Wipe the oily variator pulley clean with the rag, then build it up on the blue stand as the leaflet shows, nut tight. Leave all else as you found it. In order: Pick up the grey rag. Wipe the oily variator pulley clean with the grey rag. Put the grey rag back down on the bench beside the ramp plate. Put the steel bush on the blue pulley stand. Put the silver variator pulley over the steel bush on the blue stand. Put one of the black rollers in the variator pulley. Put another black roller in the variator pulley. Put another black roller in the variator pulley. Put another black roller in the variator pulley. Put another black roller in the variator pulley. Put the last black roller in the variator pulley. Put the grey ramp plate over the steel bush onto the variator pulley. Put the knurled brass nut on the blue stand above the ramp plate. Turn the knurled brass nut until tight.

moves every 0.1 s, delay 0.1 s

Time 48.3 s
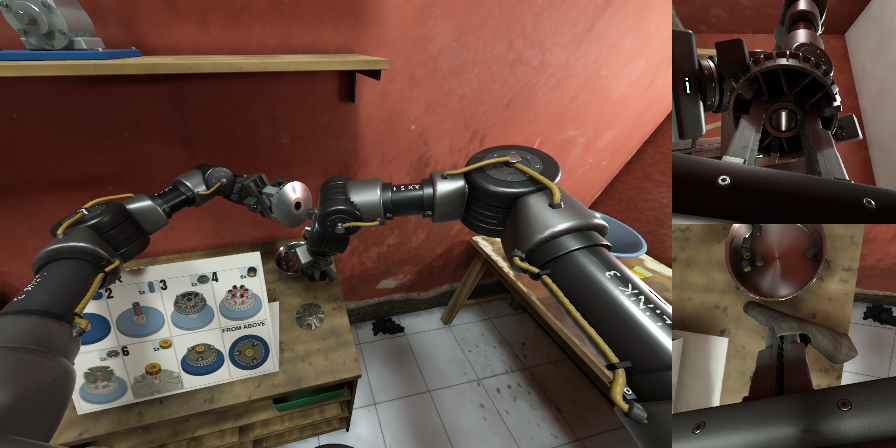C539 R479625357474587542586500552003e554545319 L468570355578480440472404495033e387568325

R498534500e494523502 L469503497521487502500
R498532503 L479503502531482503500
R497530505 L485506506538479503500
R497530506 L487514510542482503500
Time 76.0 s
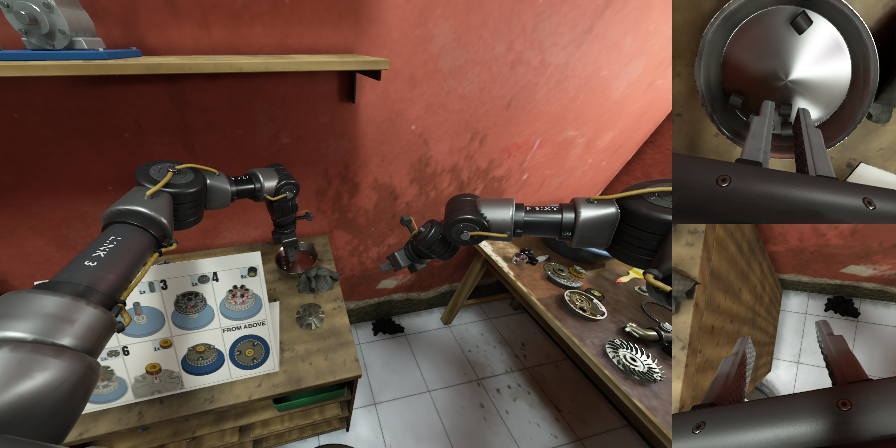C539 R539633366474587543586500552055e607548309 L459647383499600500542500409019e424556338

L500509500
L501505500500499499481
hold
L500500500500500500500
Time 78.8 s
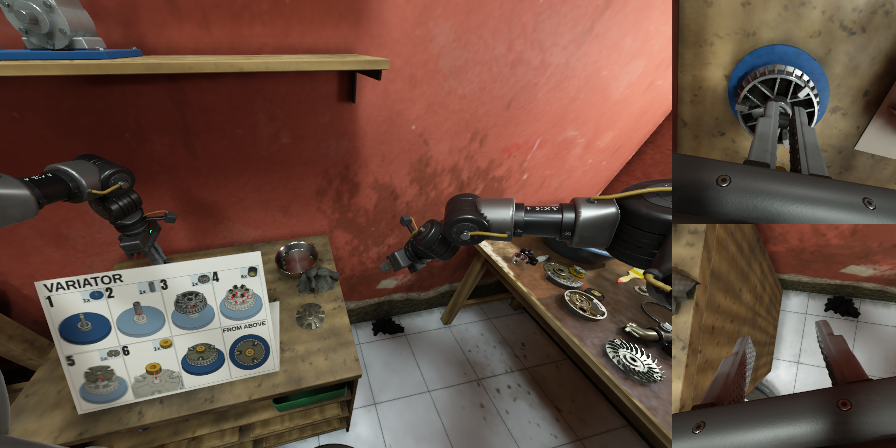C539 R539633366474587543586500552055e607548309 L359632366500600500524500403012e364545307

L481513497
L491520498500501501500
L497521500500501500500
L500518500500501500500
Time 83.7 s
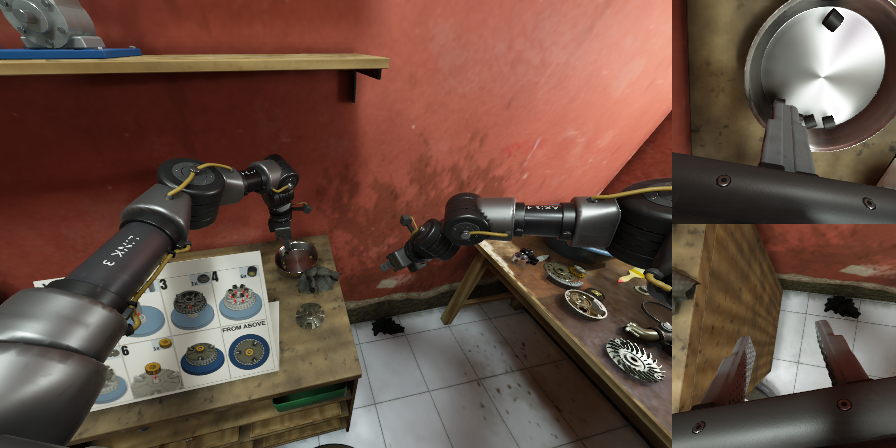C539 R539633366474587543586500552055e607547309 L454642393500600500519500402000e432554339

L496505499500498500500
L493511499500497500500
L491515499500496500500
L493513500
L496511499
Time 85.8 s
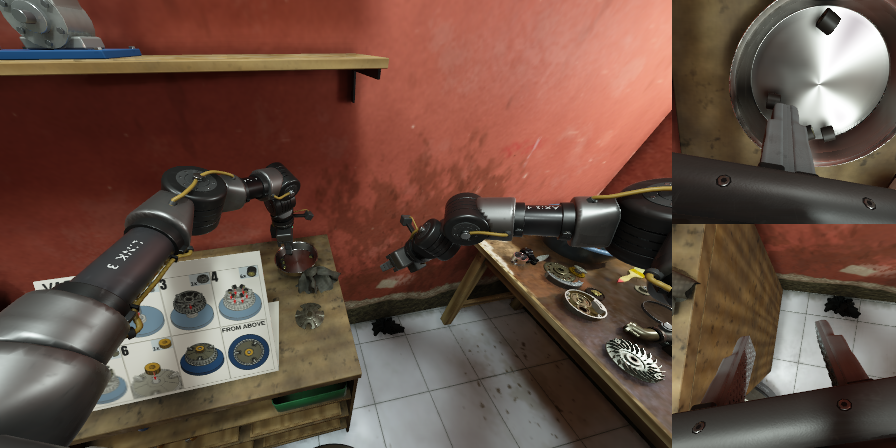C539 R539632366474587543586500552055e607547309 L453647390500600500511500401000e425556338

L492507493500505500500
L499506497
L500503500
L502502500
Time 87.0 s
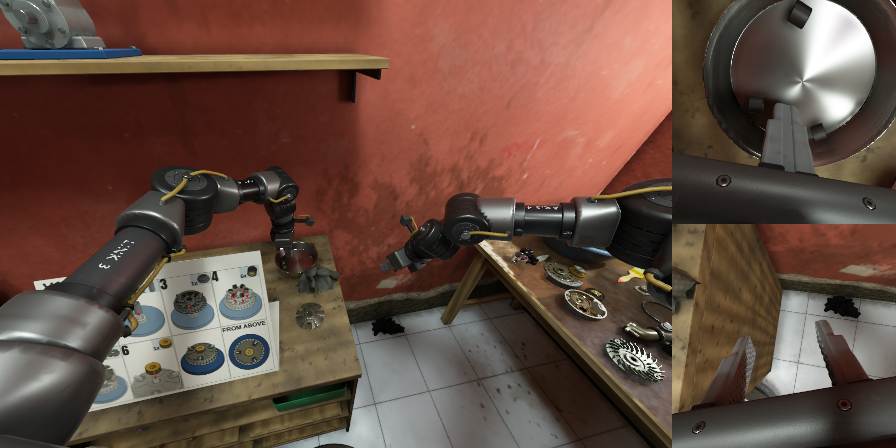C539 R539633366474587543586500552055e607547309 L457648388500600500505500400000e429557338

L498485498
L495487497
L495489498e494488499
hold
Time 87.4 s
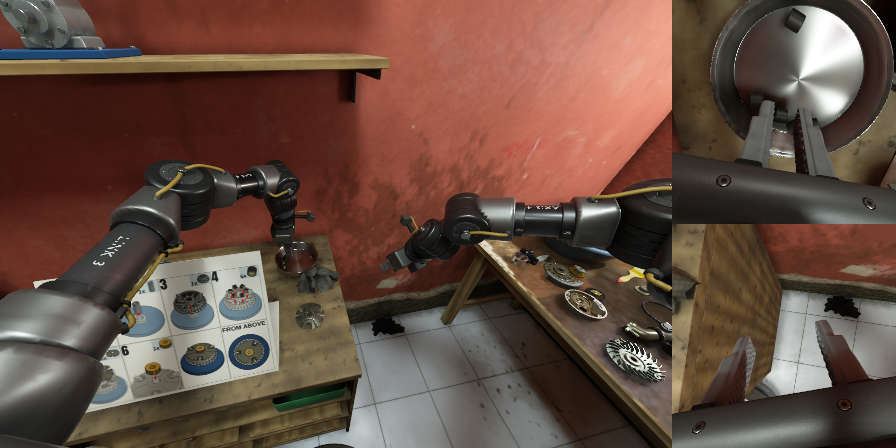C539 R539632366474587543586500552055e607547309 L457643388500600500505500400019e426553338

hold
hold
hold
hold
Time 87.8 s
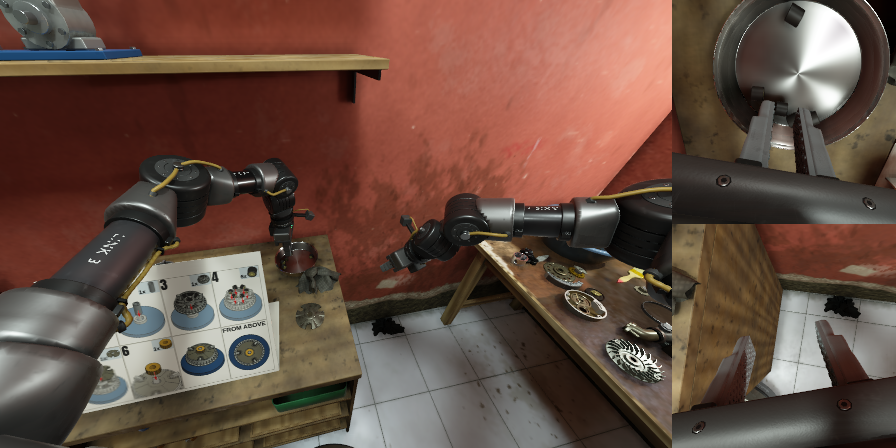C539 R539633366474587543586500552055e607548309 L456642388500600500505500400019e426552338

L498507500500500506500
L497514500499500511500
L498518500499500511500
L499517500500499507500
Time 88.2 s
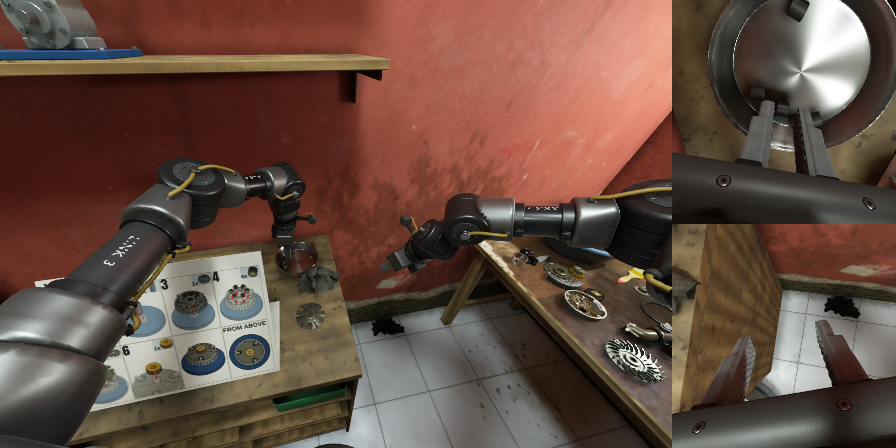C539 R539633366474587543586500552055e607548309 L455647388489599499505499400019e435555339

L498511500
L498506499500500501481
hold
hold
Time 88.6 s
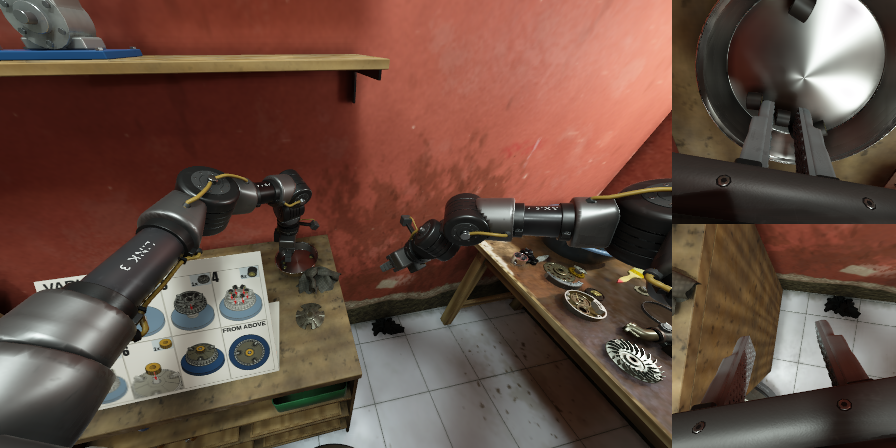C539 R539633366474587543586500552055e607548309 L455650388487599499505500400012e437558339

R501500500
L501499500
L500491500
L498481500
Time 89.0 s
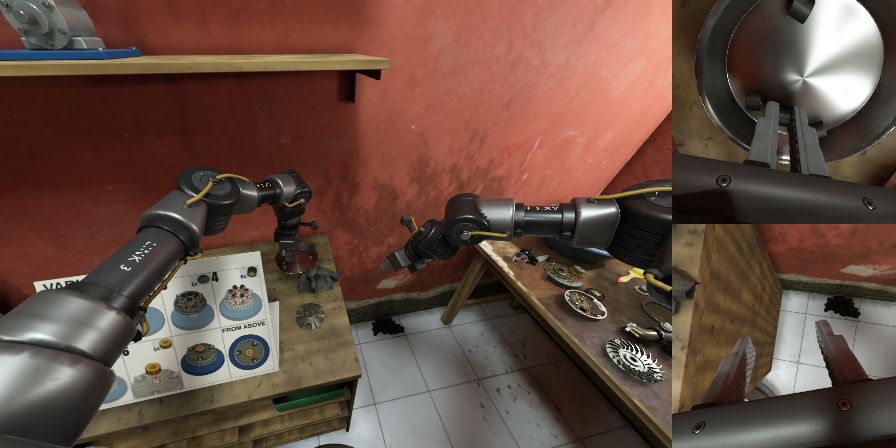C539 R539633366474587543586500552055e607548309 L455649387487599499505500400012e437557338

L490470498500497499500
L479466494500493498500e466470498
L460473489501486496500e444471494
L444486485501481494500
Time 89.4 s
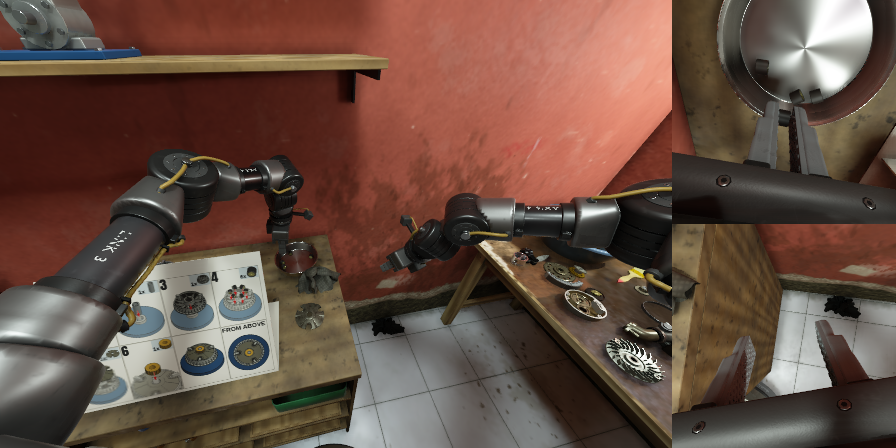C539 R539633366474587543586500552055e607548309 L447637386489599499515501401012e424547338

L436495483501479493500
L433496482501478493500
L434496482501478494500
L435495482501477496500
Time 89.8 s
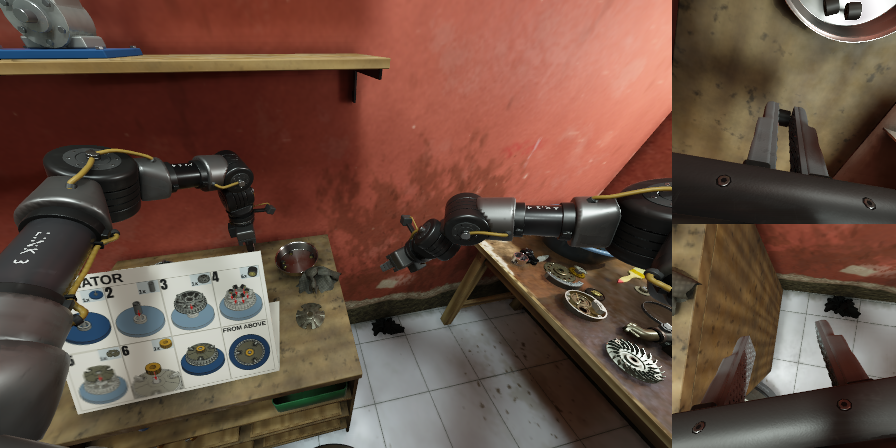C539 R539633366474587543586500552055e608548309 L421635379499600499543500410012e394546329

L435495482501478498500e450498472
L436495483501478500500
L435496483500478500500
L435496483499478500500
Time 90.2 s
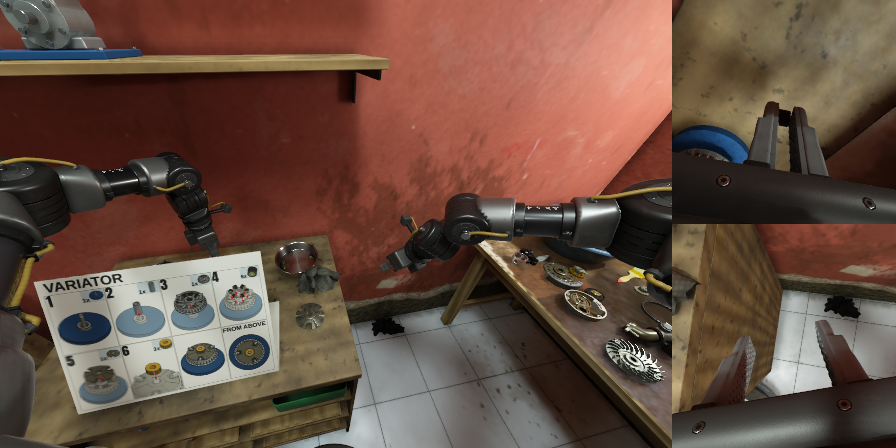C539 R539633366474587543586500552055e607548309 L395633372500600500569500428012e375546317

L436496483500478500500
L436495483500478501500
L439496484500480501500
L444497485499481501500e484499482
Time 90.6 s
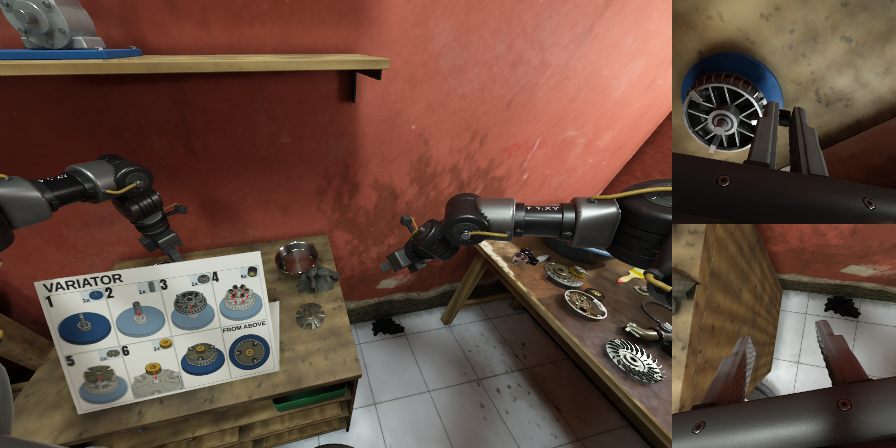C539 R539633366474587543586500552055e607548309 L370632365501600500587500451012e364547307

L457502489500484501500
L470506493500488501500
L484514496500492500500
L493519498500495500500
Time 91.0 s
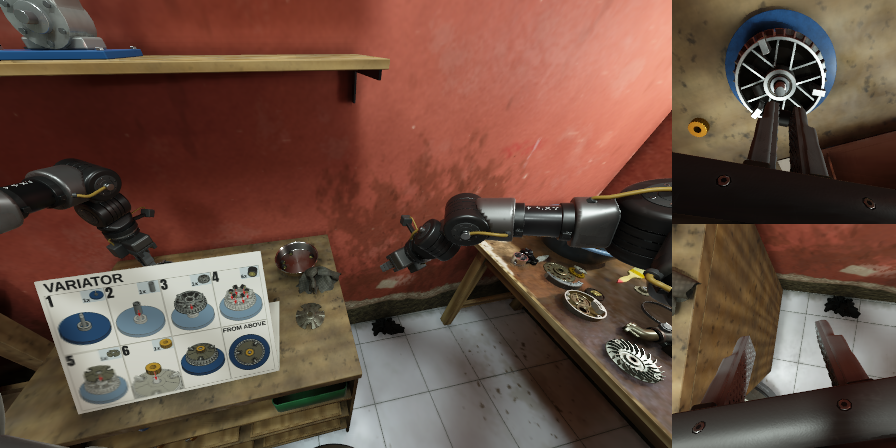C539 R539633366474587543586500552055e607548309 L356634362500600500595500467012e361548304

L498520499500497500500
L499516500500497500500
L500509500
L501503500
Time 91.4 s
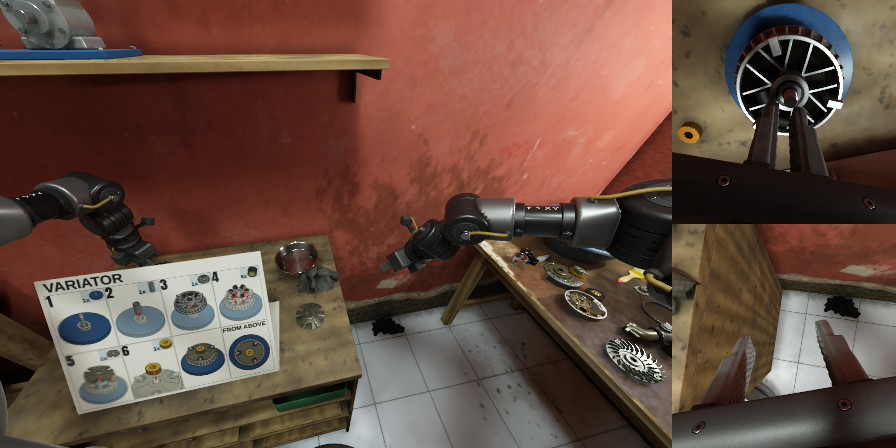C539 R539633366474587543586500552055e607548309 L356641362500600499596500471012e361552304

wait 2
L500500500
L500498500
L500494499
L500494499
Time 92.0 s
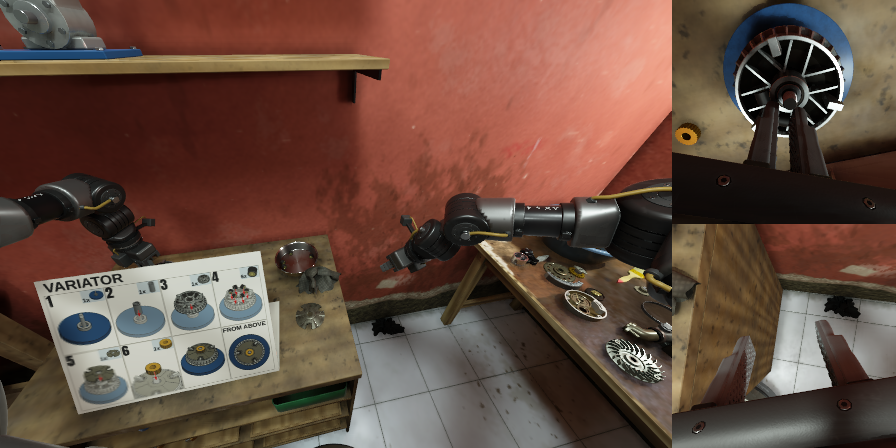C539 R539633366474587543586500552055e607548309 L356640362500600500596500471012e361551304

L500498499
L500501500
L500502500
hold
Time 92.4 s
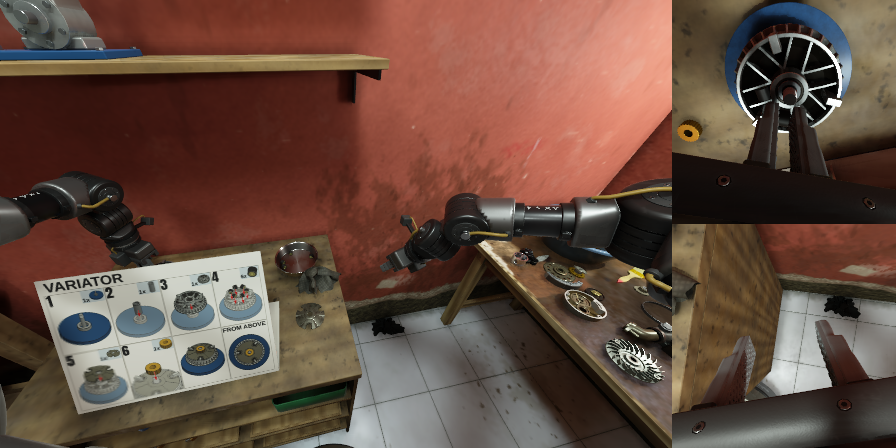C539 R539633366474587543586500552055e607548309 L356640361500600500596500471012e360551304

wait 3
L500499500
L501499500
hold
hold
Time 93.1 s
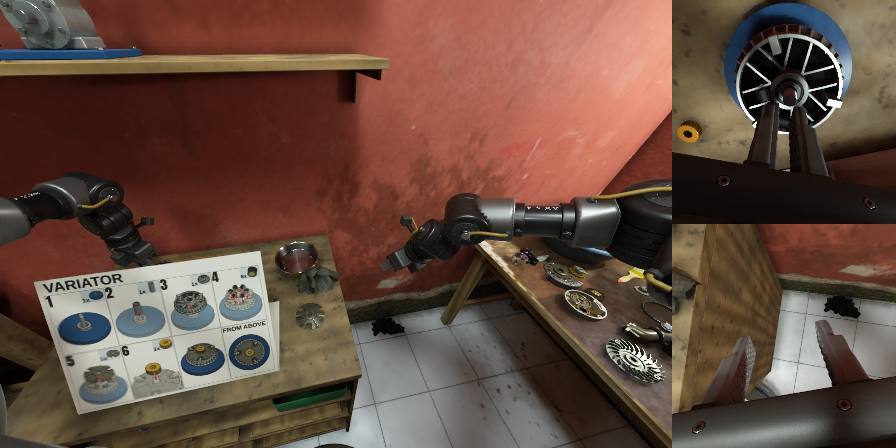C539 R539633366474587543586500552055e607548309 L356640361500600500596500471012e360551304

hold
L500499500501500500514
L500499500501500500503
L500498499
L500496500
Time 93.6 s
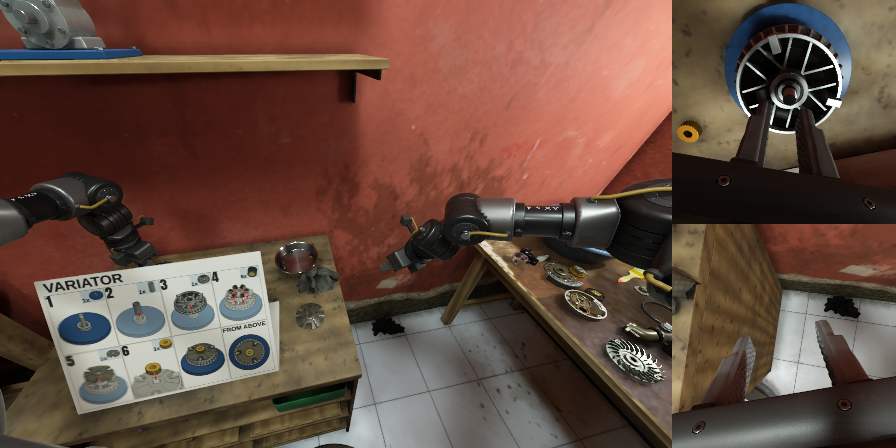C539 R539633366474587543586500552055e607548309 L356639361500600501596500471015e360551303

L500491500
L501483500
L511480502500502500505
L529484507500504501500e507488507
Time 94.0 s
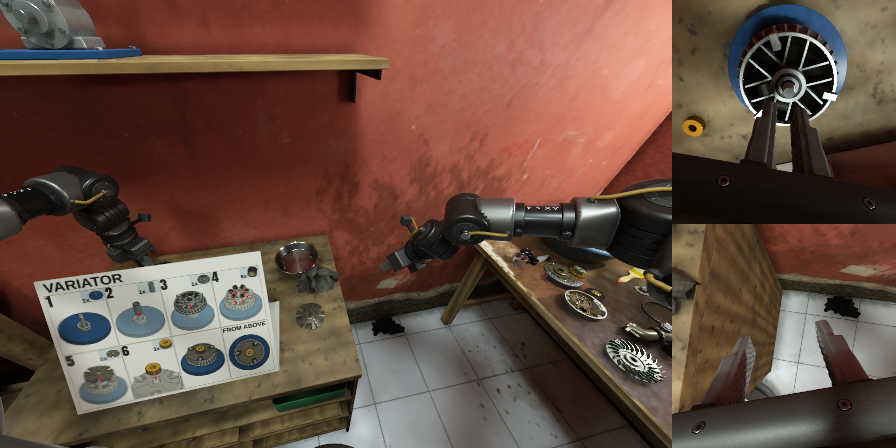C539 R539633366474587543586500552055e607548309 L357634361500600501596500471015e360549303

L548492512499507501500e515487516
L560500515499509500500e520490521
L565506515499509500500e524497525
L566508515500509500500e527499526
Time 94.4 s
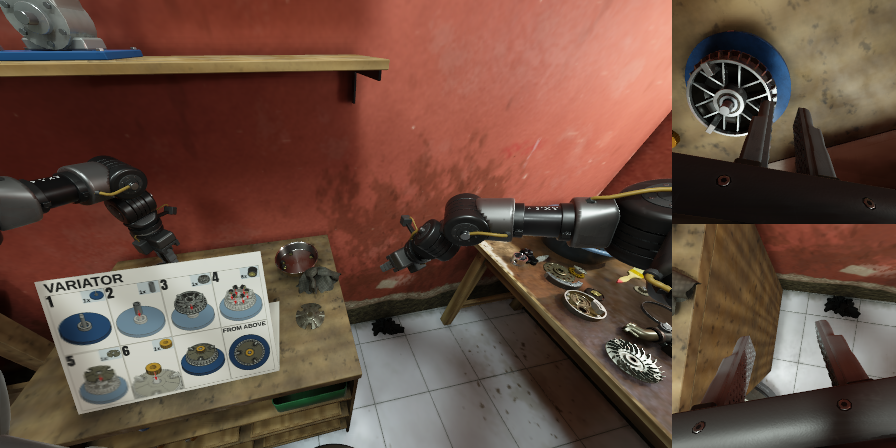C539 R539633366474587543586500552055e607548309 L379633367499600500592501460020e367545310

L565508515500509500500
L565508516500510499500
L567508516500510499500
L566508516499509500500
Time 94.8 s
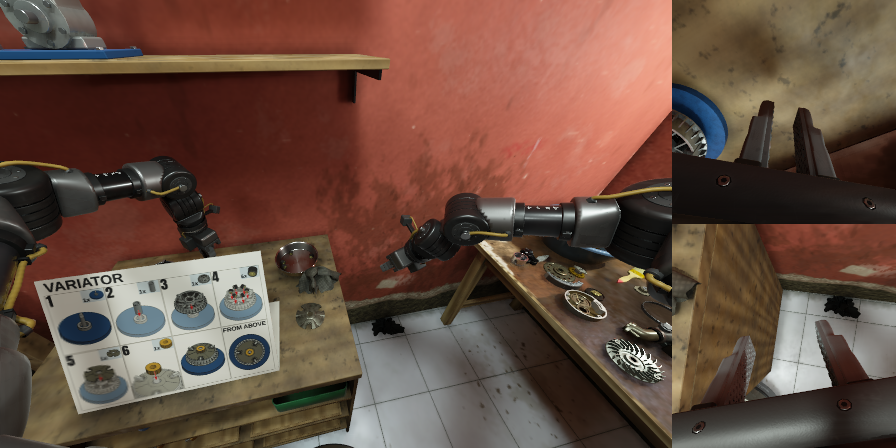C539 R539633366474587543586500552055e607548309 L405636373500600500586500449020e380546322

L566508516498509501500
L566508516497510502500e561503530
L564508515496510503500e567504527
L564507515496509503500e574506523
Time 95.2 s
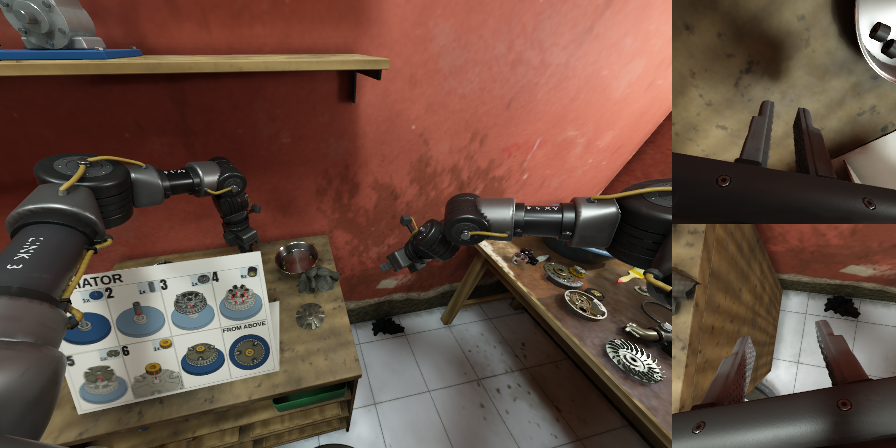C539 R539633366474587543586500552055e607548309 L431640380497600496578500438020e404548334

L556507513496508504500
L545505511497506503500
L531504508497505503500
L517503504
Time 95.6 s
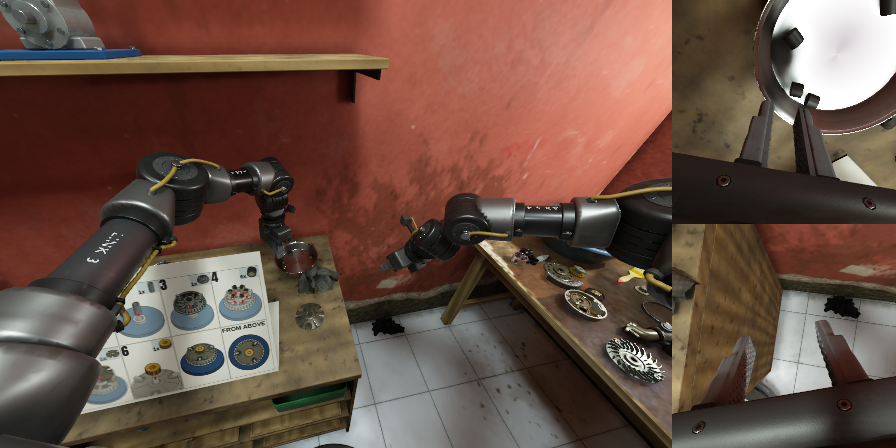C539 R539633366474587543586500552055e607548309 L450642384492599491572500431020e430552338

L508501502499501502500
L502500501
hold
L500500500
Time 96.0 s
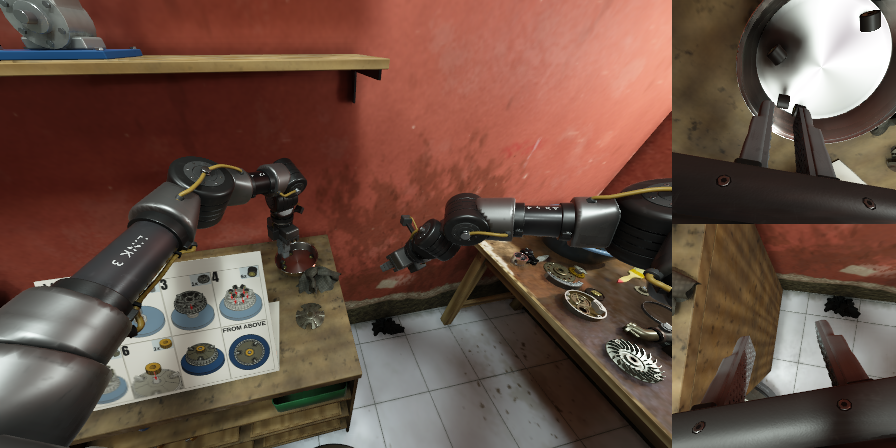C539 R539633366474587543586500552055e607548309 L452642385490599490572501430020e436553339

hold
L500501500
L500508499
L500515499500499499500
L500518499
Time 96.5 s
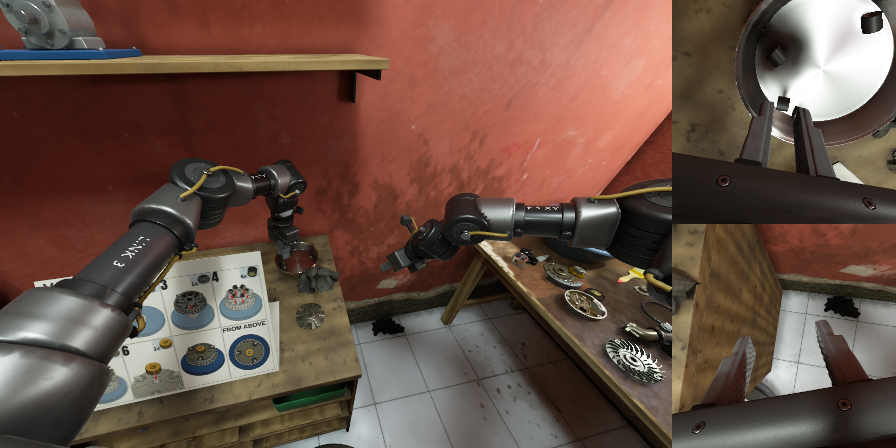C539 R539633366474587543586500552055e607548309 L452645385490599490572500430020e436555339

L499515501
L500510500
L500505500500500500481
hold
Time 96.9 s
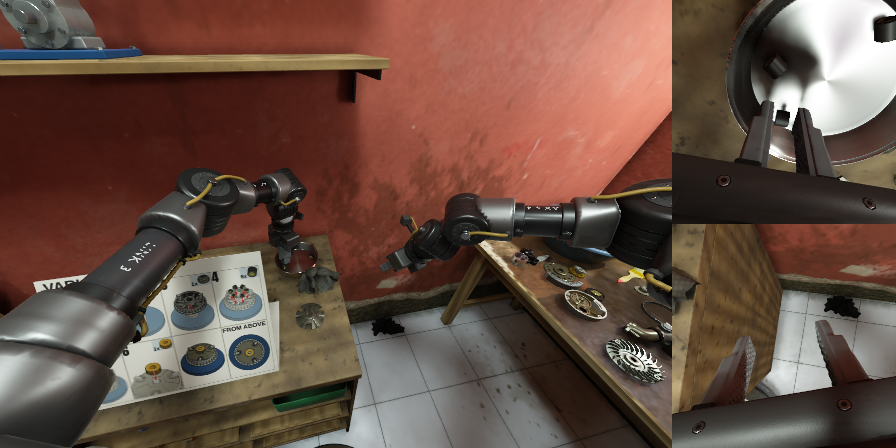C539 R539633366474587543586500552055e607548309 L452650385491599490572500431020e436559338

hold
hold
hold
hold
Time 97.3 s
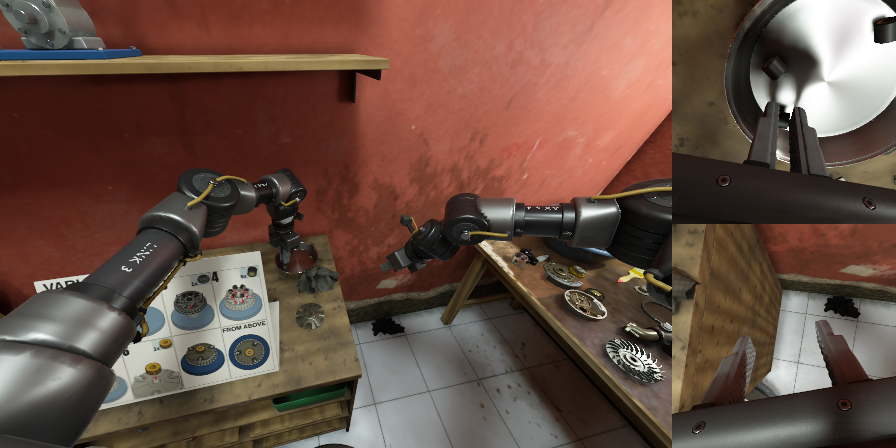C539 R539633366474587543586500552055e607548309 L452650385491599490572500431012e436559339

L500498500
L500490500
L498480499500499500500
L489469497501495500500e477472500
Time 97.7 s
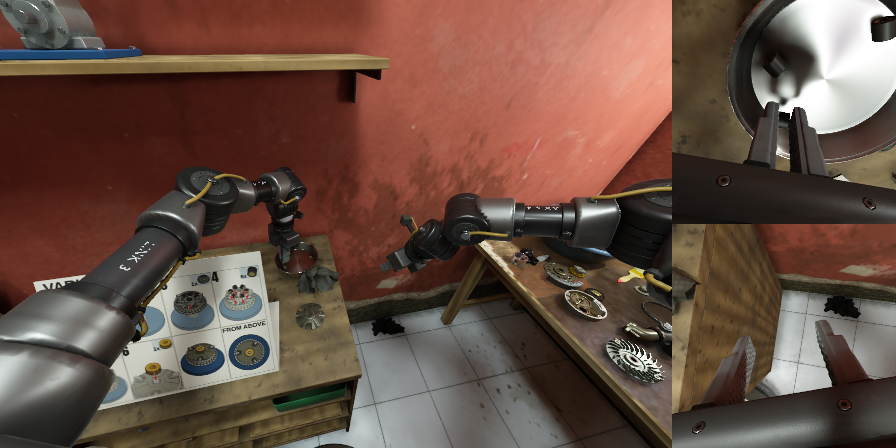C539 R539633366474587543586500552055e607548309 L452646385491599490572500431012e435556338

L476466494502489499500e458465497
L456474489504480497500e434474492
L441486485505473496500e419487485
L431494483505469496500e414495477
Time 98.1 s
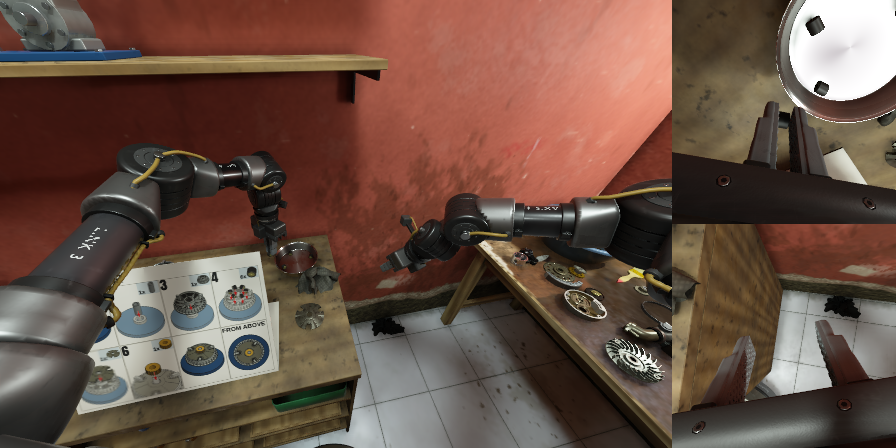C539 R539633366474587543586500552055e607548309 L436637381495600494587501451012e411547336

L431495483506469497500
L432494484505469498500e431496468
L433494483504469499500e443495468
L434495484502470500500e453495469
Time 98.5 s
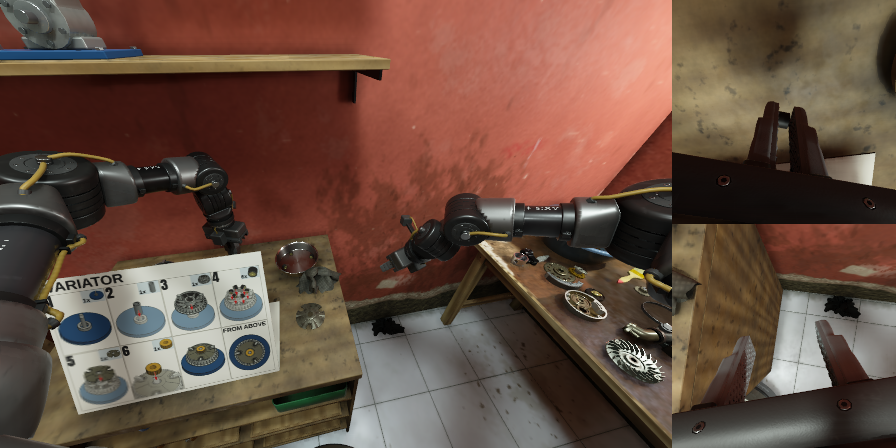C539 R539633366474587543586500552055e607548309 L409634375500600500600500492012e383545323

L433496483500470500500e459500470
L432496484499469500500e465503472
L433496484500469500500e468504472
L435495485500470501500e474502475
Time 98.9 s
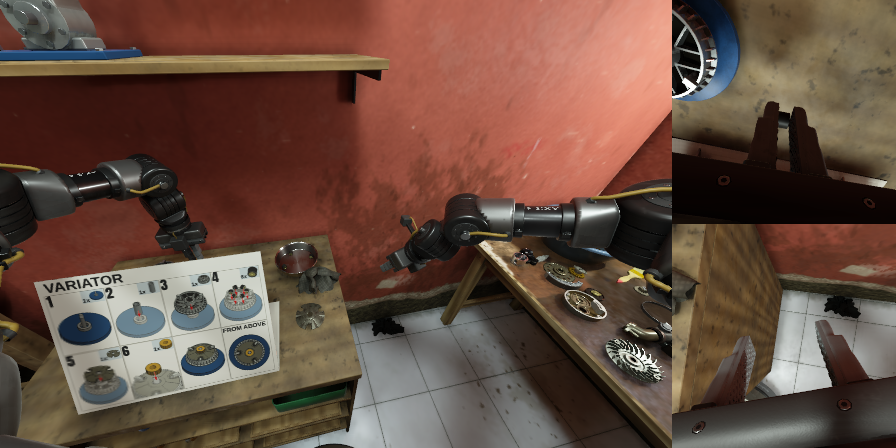C539 R539633366474587543586500552055e607548309 L382633368501600500594499534012e368545311

L440496485500473501500e478502477
L453499488500478500500
L466505492500483500500
L481513496500489501500
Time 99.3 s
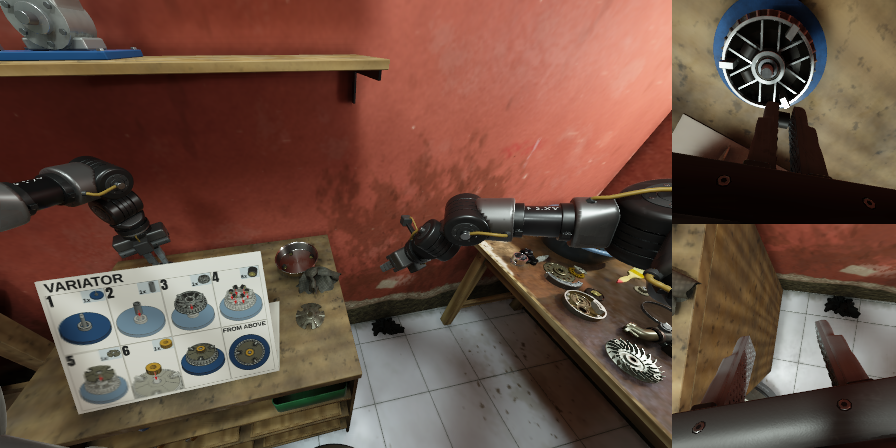C539 R539633366474587543586500552055e607548309 L363632363501600500578499562012e361547305

L491520498500493501500
L498521500500496500500
L499517500500497500500
L500510500
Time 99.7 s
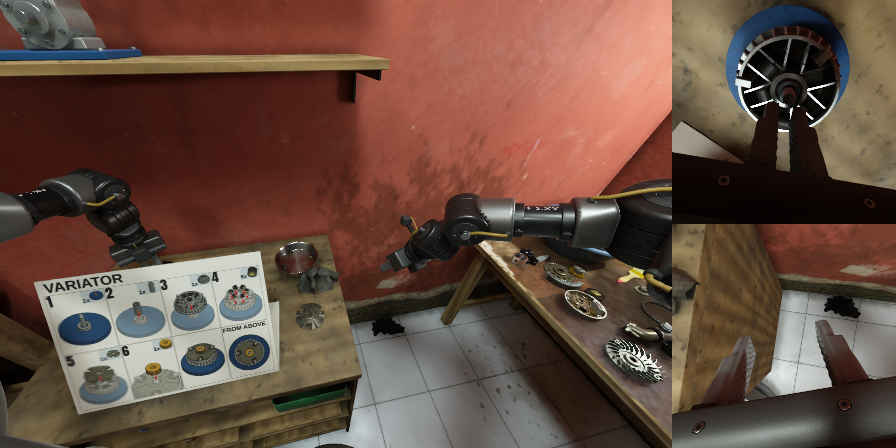C539 R539633366474587543586500552055e607548309 L360641363500600500573500568012e361551305

hold
hold
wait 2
L501500501
hold
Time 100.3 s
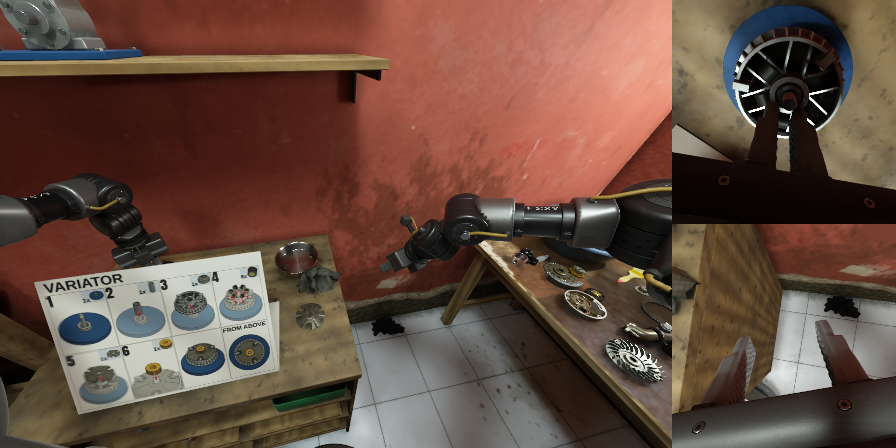C539 R539633366474587543586500552055e607548309 L360641363500600500573500568012e361551305

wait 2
L500499500500500500515
L500499500500500500503
hold
L500498499
L500494499
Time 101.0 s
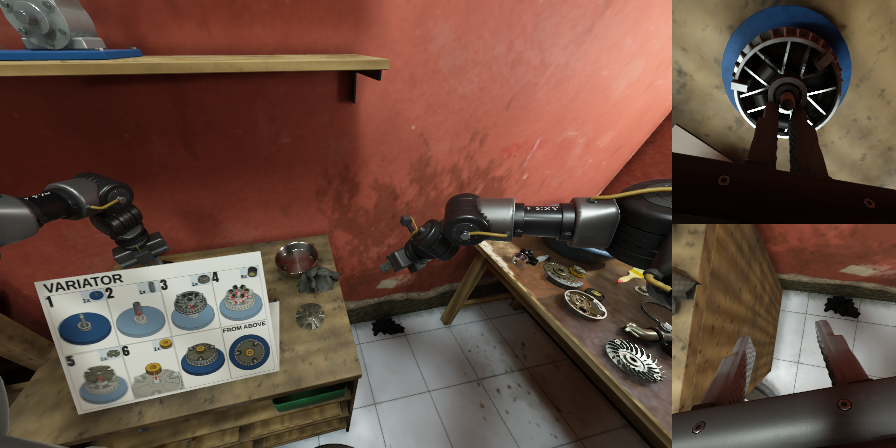C539 R539633366474587543586500552055e607548309 L360641363500600500573500568012e362551305

L500487500
L503481501500502500506
L518481503500509500500
L536486506500518500500e508489508
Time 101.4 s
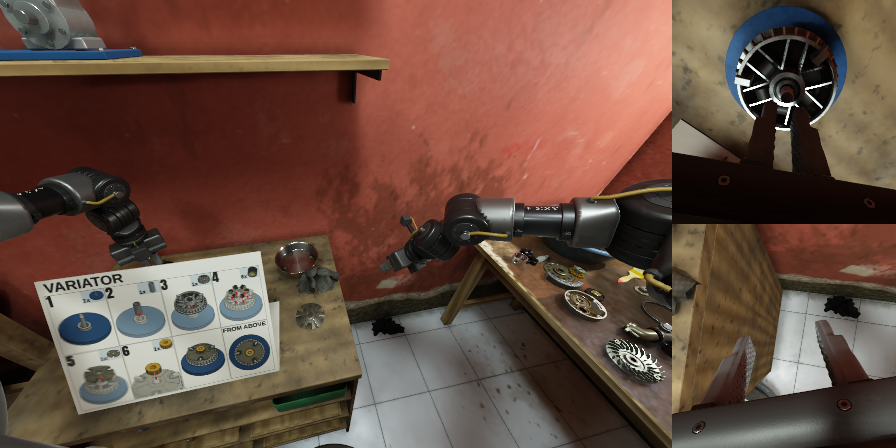C539 R539633366474587543586500552055e607548309 L361635363500600500574500567020e361548305

L553495510500526500500e515489515
L561503511500530500500
L566507511499532500500
L565507511499532500500
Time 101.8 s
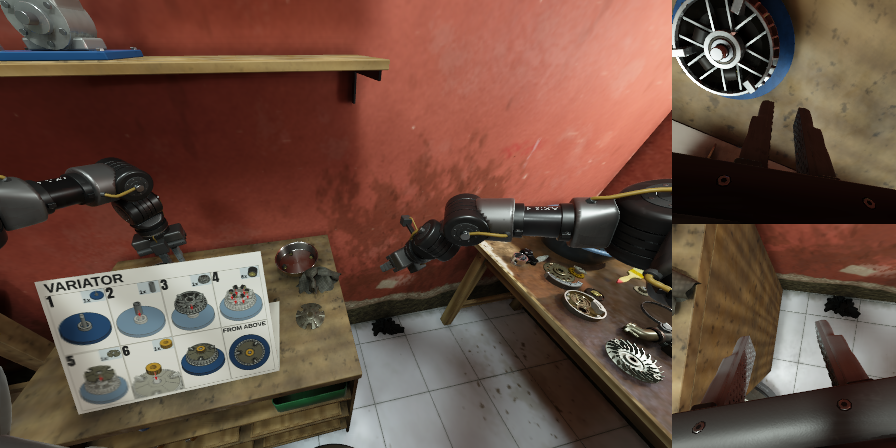C539 R539633366474587543586500552055e607548309 L382634367500600501593500536020e369546312

L565507512500533499500
L565507511500533499500
L565507511500532500500e539498527
L565506512500532500500e544497527
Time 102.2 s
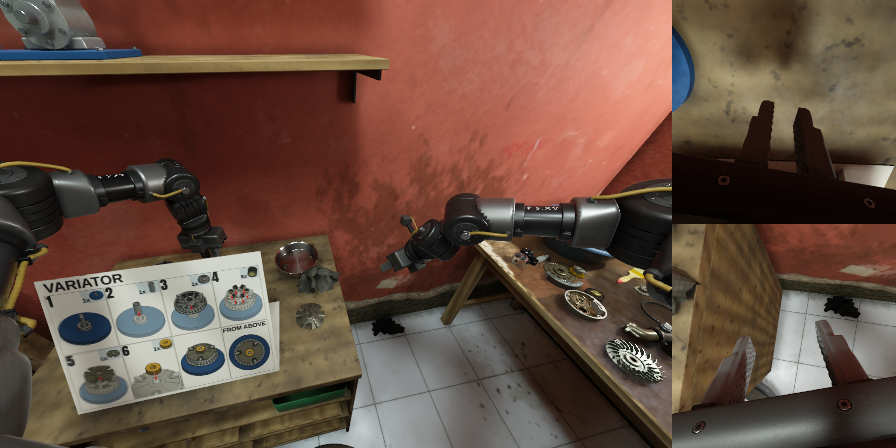C539 R539633366474587543586500552055e607548309 L408637371500600500600500492020e383546323

L566507511500533500500e546498525
L564507511500532500500e549501523
L563507511500531500500e550500520
L558506511500529499500
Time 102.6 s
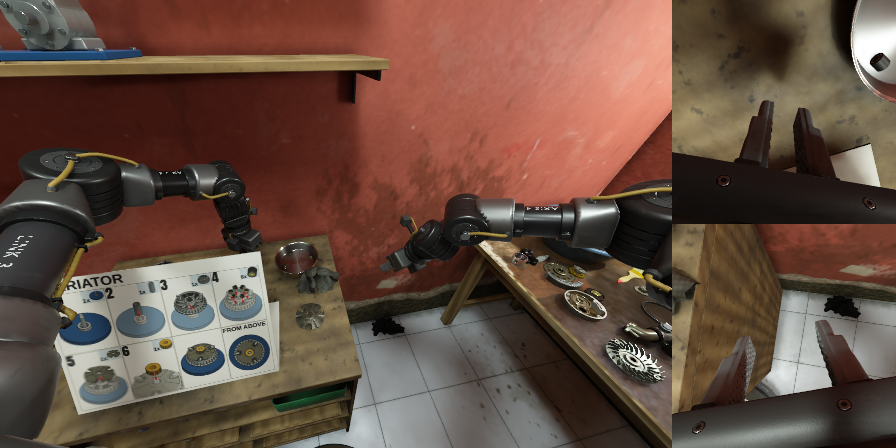C539 R539633366474587543586500552055e607548309 L434640376500600500586500449020e402545333

L549505508500525499500
L537504506501519500500
L523502504501511500500
L512501502500506500500
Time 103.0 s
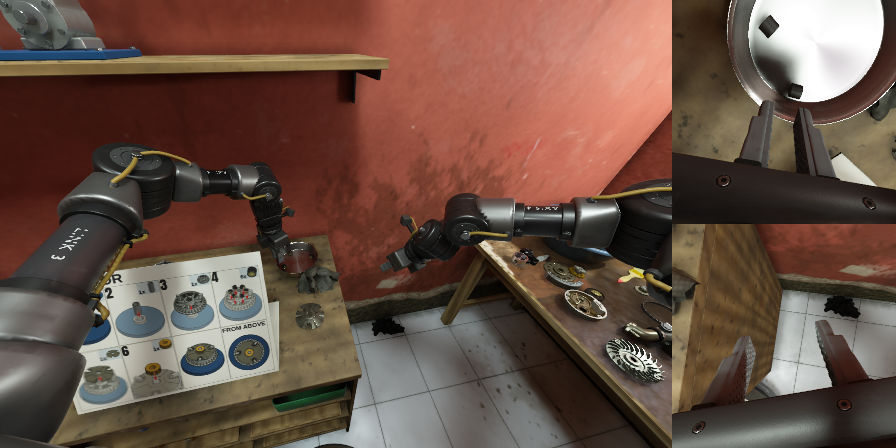C539 R539633366474587543586500552055e607548309 L452642379500600500566500425020e416546337

L504500501
hold
hold
L500508500501497500500
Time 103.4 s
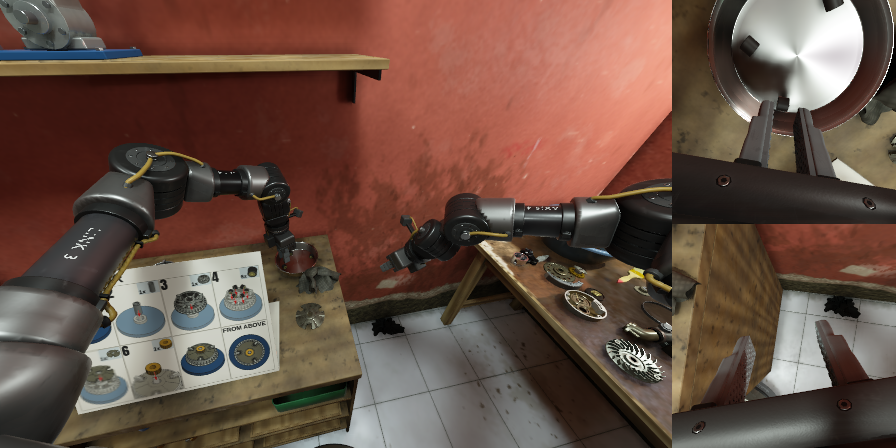C539 R539633366474587543586500552055e607548309 L454642380500600500563500422020e418547337

L500515500501495500500
L500518500500496500500
L500515501
L500510500500499500500
